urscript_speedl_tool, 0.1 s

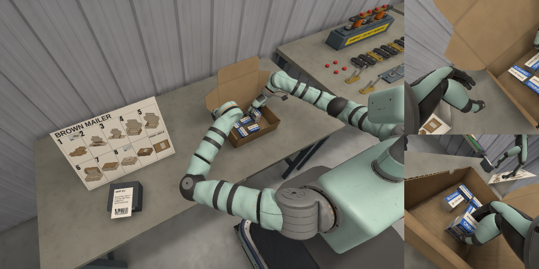R 267 840 702, 0 100 0, -88 0 -47, 28, tips 12 18 104, 17 59 105, 3 59 105. L 68 749 570, 8 100 2, 49 -2 -87, 38, tips 13 -14 104, 18 -65 105, 3 -64 105. Base. Camera 896, -1 83 56, 100 2 0

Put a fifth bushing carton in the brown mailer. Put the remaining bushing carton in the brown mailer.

speedl(in_tool([-0.002, -0.002, -0.057, 0.00, 0.00, 0.00]), a=5) # right
rq_move(161) # right
set_thumb([0.000, 0.000, 0.000]) # right
set_index([0.000, 0.000, 0.000]) # right
set_middle([0.000, 0.000, 0.000]) # right
speedl(in_tool([-0.025, -0.005, -0.032, -0.04, 0.36, -0.16]), a=5) # left
rq_move(160) # left
set_thumb([0.001, -0.035, -0.005]) # left
set_index([-0.005, 0.022, -0.005]) # left
set_middle([0.000, 0.012, 0.000]) # left
set_base([0.000, 0.000, 0.00])
